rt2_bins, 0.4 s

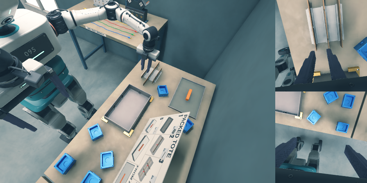R 413 -153 1222, 0 0 -100, 0 -100 0, 128. L 535 385 982, -1 0 -100, 100 -6 -1, 30. Base. Camera 746 -200 1629, -22 51 -83, 89 46 4

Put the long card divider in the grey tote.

0 128 128 128 128 128 128 0 149 173 108 128 128 128 195 128 128 128
